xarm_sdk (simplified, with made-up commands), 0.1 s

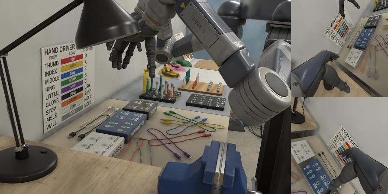R 486 -215 343, 0 0 -100, 100 0 0, 96, tips 15 -12 123, 21 106 124, 4 106 125, -13 107 122, -28 104 102. L 480 168 338, 5 2 -100, -59 81 -2, 96, tips 15 12 123, 21 -106 124, 4 -106 125, -13 -107 122, -28 -104 102. Base. Camera 578 980 500, -15 -95 -28, -99 14 6
right.set_servo_cartesian([485.5, -215.3, 342.7, -179.9, 0.0, 90.0])
right.set_gripper_position(850)
right.move_thumb(15.0, -12.0, 123.1)
right.move_index(21.1, 105.7, 124.2)
right.move_middle(3.9, 106.0, 125.3)
right.move_ring(-12.6, 106.6, 121.6)
right.move_little(-28.1, 104.3, 102.2)
left.set_servo_cartesian([480.3, 167.7, 338.2, -179.0, 2.9, -143.8])
left.set_gripper_position(850)
left.move_thumb(15.1, 12.0, 123.1)
left.move_index(21.1, -105.7, 124.2)
left.move_middle(4.0, -106.2, 125.3)
left.move_ring(-12.5, -106.9, 121.5)
left.move_little(-28.1, -104.4, 102.2)
base.move(0.0, 0.0, 0.0)

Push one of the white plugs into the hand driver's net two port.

right.set_servo_cartesian([485.6, -215.4, 342.6, -179.9, 0.0, 90.0])
right.set_gripper_position(713)
right.move_index(16.4, 105.7, 124.2)
right.move_middle(4.9, 54.1, 101.4)
right.move_ring(-11.5, 58.7, 107.7)
right.move_little(-24.6, 70.7, 105.8)
left.set_servo_cartesian([480.5, 167.8, 338.1, -179.0, 2.9, -143.9])
base.move(-0.2, 0.0, 0.0)
